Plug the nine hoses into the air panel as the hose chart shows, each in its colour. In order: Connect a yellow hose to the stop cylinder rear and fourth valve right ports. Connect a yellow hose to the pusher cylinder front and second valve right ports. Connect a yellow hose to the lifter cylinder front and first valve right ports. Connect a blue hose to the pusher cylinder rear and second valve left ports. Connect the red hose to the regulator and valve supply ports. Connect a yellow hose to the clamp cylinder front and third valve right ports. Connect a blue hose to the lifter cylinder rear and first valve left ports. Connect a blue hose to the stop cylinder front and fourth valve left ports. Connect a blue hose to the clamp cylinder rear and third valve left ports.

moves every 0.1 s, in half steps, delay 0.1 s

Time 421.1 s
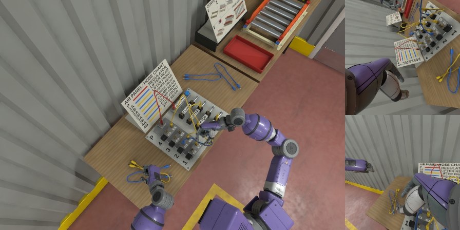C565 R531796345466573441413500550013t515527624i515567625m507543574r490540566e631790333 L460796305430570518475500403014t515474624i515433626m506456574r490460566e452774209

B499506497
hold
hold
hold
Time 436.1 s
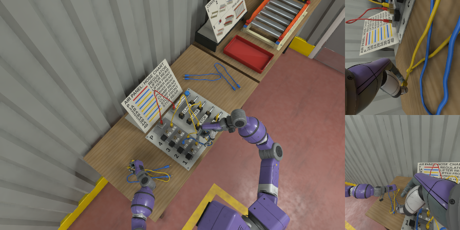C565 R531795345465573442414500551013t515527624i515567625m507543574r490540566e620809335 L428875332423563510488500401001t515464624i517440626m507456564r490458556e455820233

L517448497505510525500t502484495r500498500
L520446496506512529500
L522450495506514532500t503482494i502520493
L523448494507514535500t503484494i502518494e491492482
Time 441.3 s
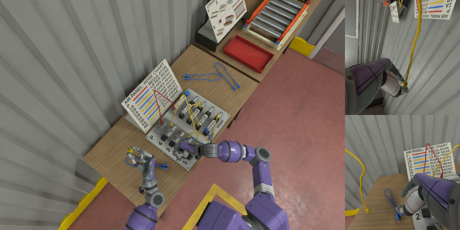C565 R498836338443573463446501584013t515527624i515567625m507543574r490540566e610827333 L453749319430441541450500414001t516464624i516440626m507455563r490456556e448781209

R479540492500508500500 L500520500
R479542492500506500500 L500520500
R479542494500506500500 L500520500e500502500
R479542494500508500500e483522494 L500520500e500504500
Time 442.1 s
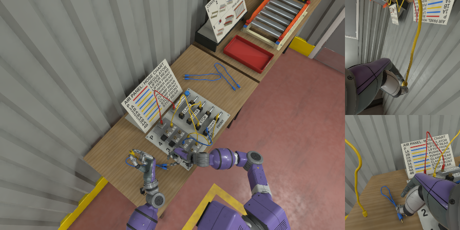C565 R489853336439573469455500589013t515527624i515567625m507543574r490540566e603837330 L453758319430441541450500414001t516464624i516440626m507455563r490456556e447785209

R490522497500504500500 L500510500
R491518496 L499508502
R495512497500502500500 L499506502
R496508500500502500500 L500504500
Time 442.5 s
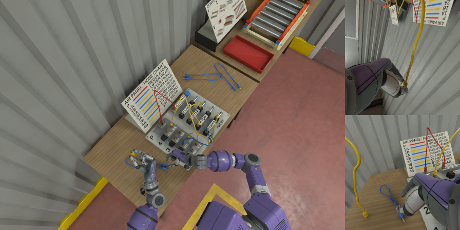C565 R487857335438573470457501590013t515527624i515567625m507543574r490540566e601840328 L453760319430441541450500414002t515464624i516440626m507455563r490456556e447786209

L500502500
hold
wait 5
R494506495499500502500t500497500i500503500
R484514488496500503500
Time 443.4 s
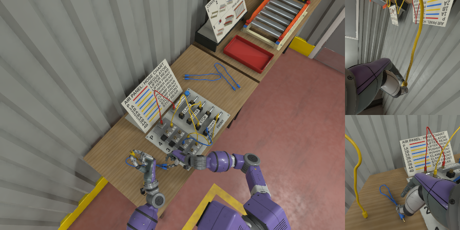C565 R487858335438573471458500591013t515527624i515567625m507543574r490540566e601841328 L453760319430441541450500414002t515464624i516440626m507455563r490456556e446787209

R471524477494500504500
R460532469492500503500
R452542463491500505500
R445546457488500505500e457532474
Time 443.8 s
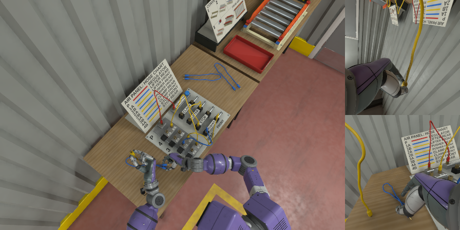C565 R481862331437571468458503591017t515524624i515570625m507543574r490540566e596845325 L453760319430441541450500414002t515464624i516440626m507455563r490456556e446787209

R444546455488502507500e456530472
R446546456488502505500
R447546458490500506500
R450538462490500506500
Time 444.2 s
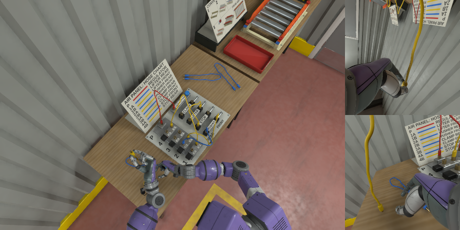C565 R469872321434565462458509590017t515524624i515570625m507543574r490540566e586851319 L453760319430441541450500414002t515464624i516440626m507455563r490456556e447786209

R452532465
R458520472496502503500
R463514480
R466508483
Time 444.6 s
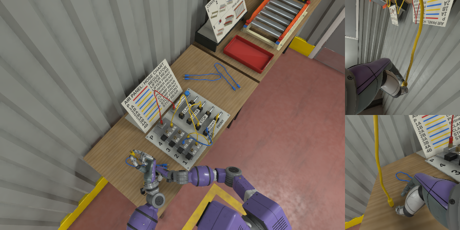C565 R459878314432561459458512590017t515524624i515570625m507543574r490540566e577856312 L453760319430441541450500414002t515464624i516440626m507455563r490456556e447786209

R470504485500500500500
R474504485e474496494
R480504490
R487502494
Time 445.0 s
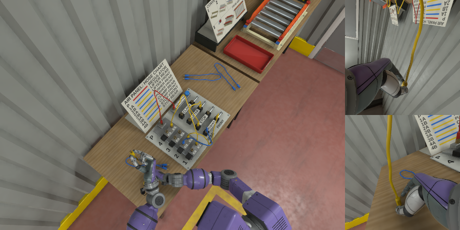C565 R453880311432561459458513590017t515524624i515570625m507543574r490540566e571856309 L453760319430441541450500414002t515464624i516440626m507455563r490456556e447787209

R495500497
R498500499
hold
hold
hold
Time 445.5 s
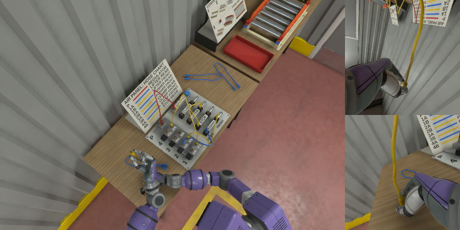C565 R451880310432561459458513590017t515524624i515570625m507543574r490540566e569856309 L453760319430441541450500414002t515464624i516440626m507455563r490456556e446787209

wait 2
R500500500503500508500t500505500i500496500
R500502500505502513500
Rt500505500i500495500
R500498500500500504500t500504500i500495500
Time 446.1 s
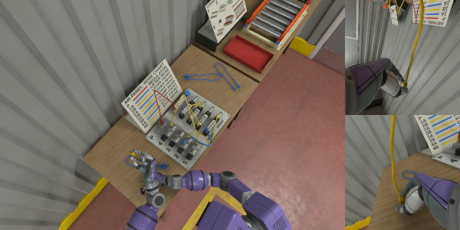C565 R451880310428557461458509590012t515528624i515567625m507543574r490540566e571857308 L453760319430441541450500414002t515464624i516440626m507455563r490456556e446787209

Rt500504500i500495500
Ri500495500
Rt500504500i500495500
Rt500504500i501495500
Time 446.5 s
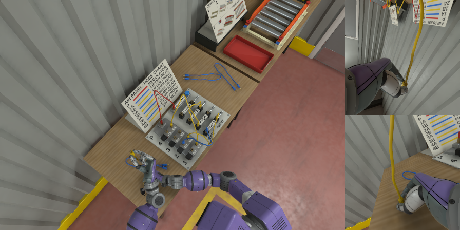C565 R451880310428556461457508590005t515532624i515561626m507543574r490540566e571858307 L453760319430441541450500414002t515464624i516440626m507455563r490456556e446787209

Rt500500499i500499500
Rt501509497i502490496m500500499r500500499
Rt502519493i503481492m500500497r500500497
Rt503526489i505475488
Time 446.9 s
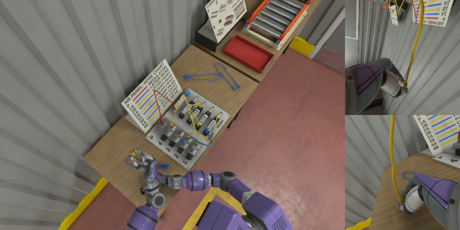C565 R451880310428556461458508590003t515533624i516558625m507544574r490540565e571858307 L453760319430441541450500414002t515464624i516440626m507455563r490456556e446787209

Rm500500497r500500497
Rt503525490m500500497r500500497
Rm500500497
Rm500500497r500500497
hold
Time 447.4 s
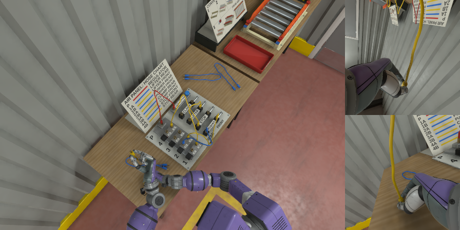C565 R451880310428557461458508590001t515534624i516558625m507544570r490540561e571858307 L453760319430441541450500414002t515464624i516440626m507455563r490456556e446787209

Rm500500497r500501497
R500500500502500501500
R500494500504500502500 L501502498499500497500
R500486500505500503500m500500497r500501499 L501506498496500494500t502484495
R500476500507500504500 L503508499495500488500
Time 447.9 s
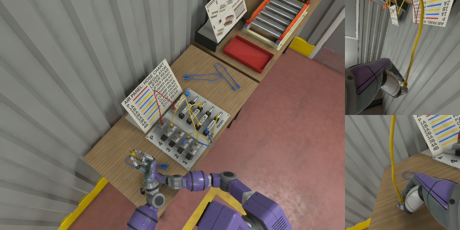C565 R451880310427557461457507590001t515534624i516558625m507544566r490541557e571858307 L453761319430441541450500414002t515464624i516440626m507455563r490456556e446787209

R503466499507500504500 L503510499490500484500
R504456502505498503500m500501498r500501499 L504512497487498480500
R505452503505496503500 L504514496486498475500
R506452505504492502500e506474529 L504514496484498470500
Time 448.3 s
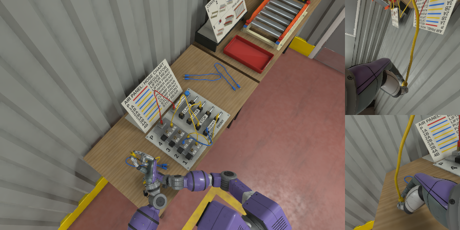C565 R451873310426557464457502590001t515534624i516558625m507544563r490542557e572857308 L453763319424452544450500413002t516465625i516440626m507455563r490456556e447785209

R510456507502490501500e507468535 L504514493483498467500
R513458511501488498500 L503512490483498467500t502481493i503520491
R515464510501486498500 L502510487483496467500t502483494i503519493
R514464512501484498500 L500508487483496467500t502479492i504522491e511466492
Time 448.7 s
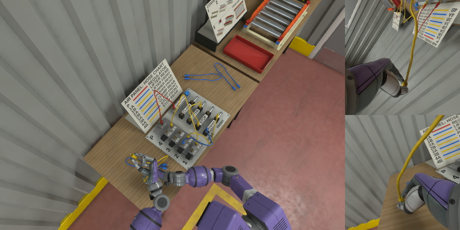C565 R453863311428557460451500587002t515534624i516558625m507545562r490543556e573852315 L453767317415476547451501413002t516465625i516441626m507455563r490456556e448780208

R515464514501482498500 L502508487481496466500t502476490i505525489
R515464514502482496500 L502508487481496466500t502473488i505528486
R516464512502484496500 L500508487482496464500t503470486i506531484
R516466512501484498500 L499510488484496465500t503467484i507534482
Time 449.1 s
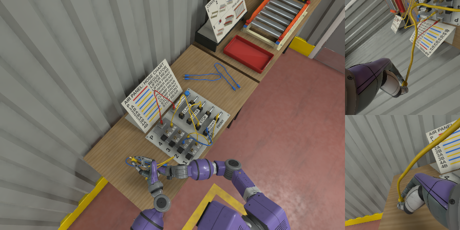C565 R456856314435559452441500581002t515534624i516558625m507545562r490543556e576844322 L453770314411503546454500411001t516464624i516441626m507455563r490456556e450773206

R516464512501484498500 L499510488482496464500t503470486i506532484
R516464512501484498500 L499510488482496464500t502474489i505527487
R516464512501484498500 L499508488484496465500t502477491i505525489r500500499
R516464512503484499500 L497510487484496465500t501481493i504521491m500499499
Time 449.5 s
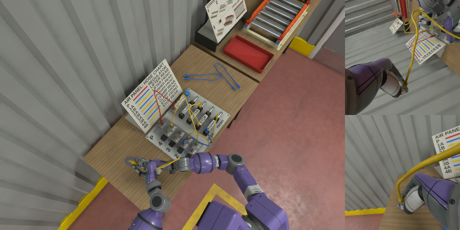C565 R460848316441560446432500574002t515534624i516558625m507545562r490543556e579837327 L453773312414531541457500410001t516464624i516441626m507455563r490456556e451770205

R515466514503484499500 L496508489485496463500t500484494i503518493e505488498
R516466512501482498500 L496508489486496464500e505488498
R516464512501482498500t505525490 L496510489486496466500t501483494i500519492
R514466512502484496500 L496510489484496465500t502483494i503517493m500500501r500500501
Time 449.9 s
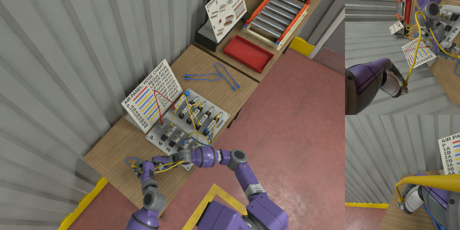C565 R464841318449561440424500565002t515534624i516558625m507545562r490543556e581830331 L453776309425556534460501408002t515465624i516441626m507454562r490456555e452768205

R514466512504484497500 L495512488484496465500
R516464512503484499500e502472510 L495512488486496464500
R516466512501484498500 L496512489486496464500
R516466512501484498500 L495510488486496464500
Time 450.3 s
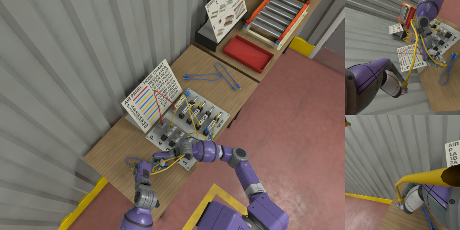C565 R467834321457563435417500555002t515534624i516558625m507545562r490543556e581825333 L453779306441577524463501407002t516465624i516441625m507454563r490456556e452768207

R514466512503484499500 L494512490486496464500
R514464512503484499500 L494512490486496464500
R514466512503484499500 L495512488486496464500
R516464512503484499500 L495512488488496465500
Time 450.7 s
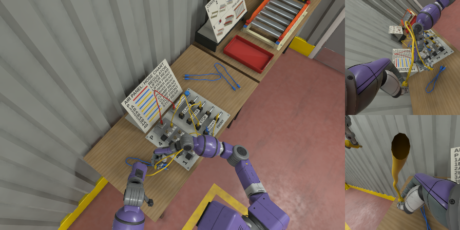C565 R471826323465564432411500545002t515534624i516558625m507545562r490543556e580821334 L452782303463592514465501406002t516465624i516441625m507454563r490456556e452769209

R515466510501484498500 L494514490488494465500
R515464510501484498500 L494514490486496464500
R514466512503484499500 L493516488486496464500e499508511
R516466512503484499500 L493516488488496465500
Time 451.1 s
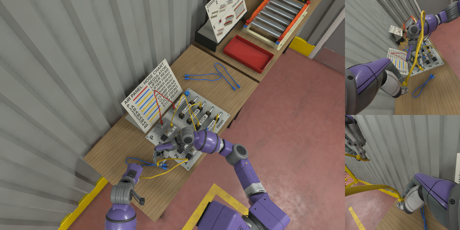C565 R475819325474566429406500535002t515534624i516558625m507545562r490543556e577817334 L452785301488599505469501405002t516465624i516441625m507454563r490456556e451772212

R515464510503484499500 L493514488489496463500
R514464512503484499500 L495516488489496463500
R514466512503484499500 L492516489489496463500
R514466512503484499500 L492516489489496463500
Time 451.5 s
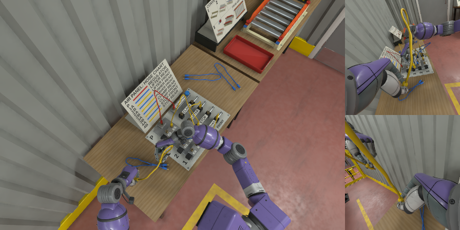C565 R478812328482567428403500523002t516534624i516558625m507545562r490543556e574811334 L452789298515599496472501404002t516465624i516441625m507454563r490456556e450775214

R515464510503484499500 L495518488489496463500
R517464511503484499500 L495518487490496462500
R515466510503484499500 L495518488491496464500
R513466511503484499500t501523490i504479490 L495518488491496464500
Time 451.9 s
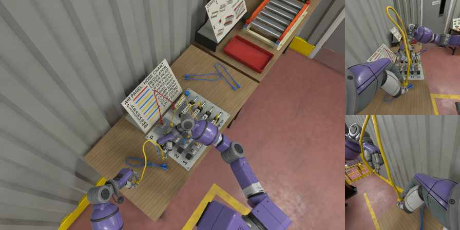C565 R482804330491568428401500512000t517536623i516556624m507545562r490543556e570805333 L452792295541591490475501403002t516465624i516441625m507454563r490456556e449780216

R513470511503486499500 L495516488492496467500
R512474508503488499500 L495514491492496471500e497516501
R510478507503490499500 L497512492494498477500
R507484504500492500500 L498508495496498485500
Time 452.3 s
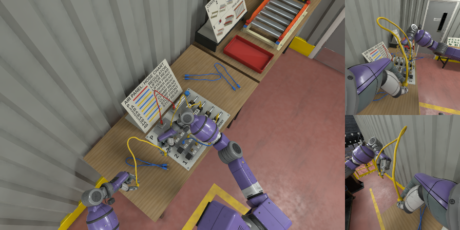C565 R485798332499570428400500502000t516536623i517557624m507545562r490543556e565798332 L451795293561578486478500403002t516465624i516441625m507454563r490456556e448785217

R504492502500494500500 L499506497498500490500
R502496501 L500502500
hold
hold
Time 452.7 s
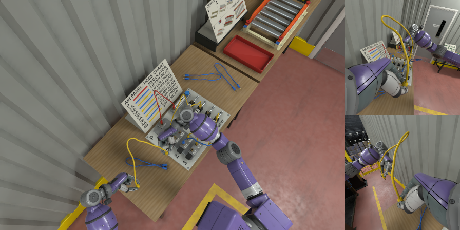C565 R486796333502570429400500497000t515537623i517557624m507545562r490543556e563795330 L451796292567572485478500402002t516465624i516441625m507454563r490456556e448787217

hold
Rt505522491
hold
hold
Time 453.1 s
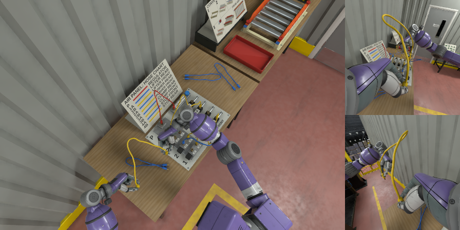C565 R486796333502570429400500497000t515536623i517557624m507545562r490543556e563795330 L451796292567572485478500402002t516465624i516441625m507454563r490456556e448787217

hold
hold
hold
B500499500
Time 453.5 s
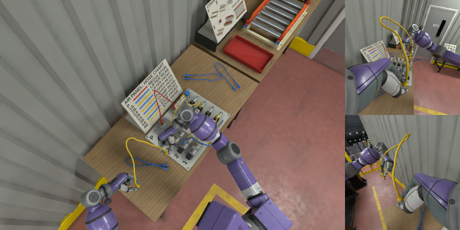C565 R486796333502570429400500497001t516535624i517557625m507545562r490543556e563795330 L451796292567572485478500402002t516465624i516441625m507454563r490456556e448787217

B501497500
B503494500
B505490499
B506486499
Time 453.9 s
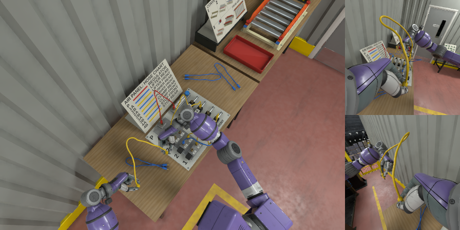C565 R487796333502570429400500497002t516535624i517558625m507545562r490543556e564795331 L452796293567572485478500402002t516465624i516441625m507454563r490456556e449787218

B508483499
B509480499
L500500500 B510477499
B512475499
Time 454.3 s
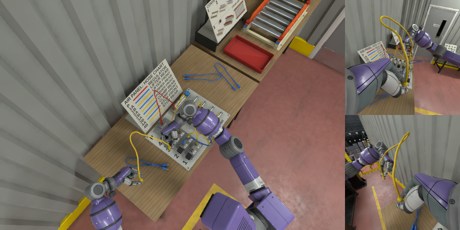C565 R491796341502570429400500498002t516535624i517558625m507545562r490543556e568795338 L456796300567572485478500403002t516465624i516441625m507454563r490456556e452787226

B513472499
Lt503483494i502517494 B514469498
B515467498
B516465498
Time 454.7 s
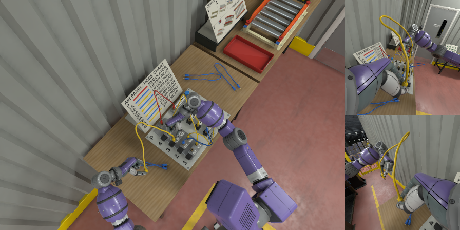C565 R497796353501570429400500498002t516535624i517558625m507545562r490543556e574795350 L461796312567572485477500403002t516465624i516441625m507454563r490456556e458787237

B517463499
Rt503525490 B517462498
Lt500483495 B518461498
B518460498
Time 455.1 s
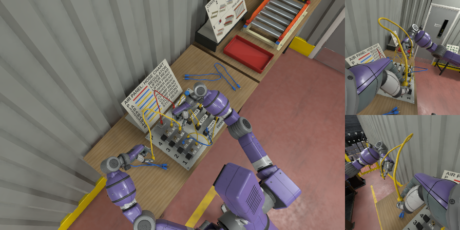C565 R505796368501570429400500499002t516535624i517558625m507545562r490543556e582795365 L469796328567572484477500403002t518465624i516441626m507454563r490456556e465787253

B519459498
B519459498
B518460498
B518460498
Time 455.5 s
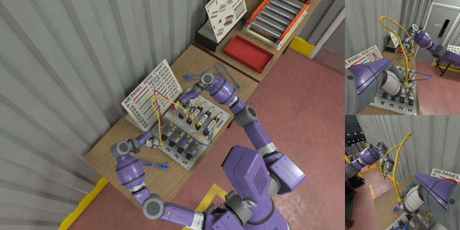C565 R514796386500570429400500499002t516534624i517558625m507545562r490543556e591795381 L479796345567572484476500403002t517464625i516440626m507454563r490456556e474787270

B517462498
Lt499484494 B517463498
B517464498
B516466498
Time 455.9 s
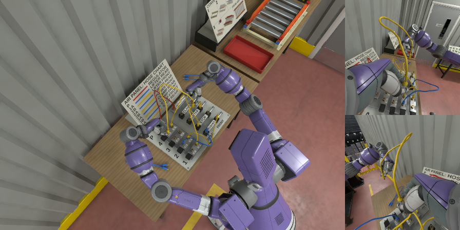C565 R523796402500570429400500500002t516534624i517558625m507545562r490543556e600795398 L487796362567572483476500403002t517464625i516440626m507454563r490456556e482787287

B514468499
B513470499
B513472499
B512475498
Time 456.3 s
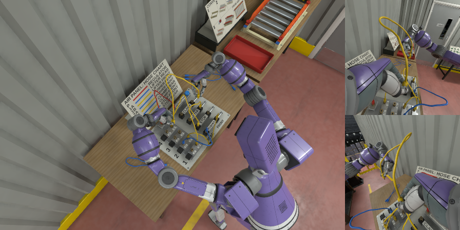C565 R531796416500570429400500500002t516534624i517558625m507545562r490543556e608795411 L495796376567572483475500403002t516464625i516440626m507454563r490456556e489787301

B510478499
B508481499
B507485499
B505488499
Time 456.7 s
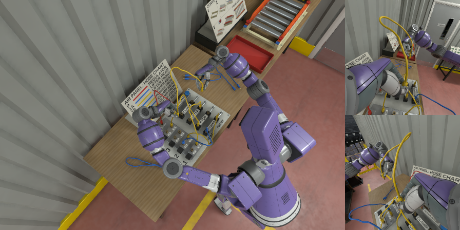C565 R536796426499570429400500501002t516534624i517558625m507545562r490543556e613795421 L500796386567572483475500403002t516464625i516440626m507454563r490456556e494787311

B504491500
B502495500
hold
hold
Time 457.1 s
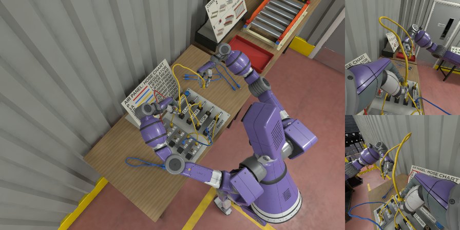C565 R538796430499570429400500501002t516534624i517558625m507545562r490543556e615795424 L502796390567572483475500403002t516464625i516440626m507454563r490456556e496787315

hold
Lt498484494i503518493
hold
hold
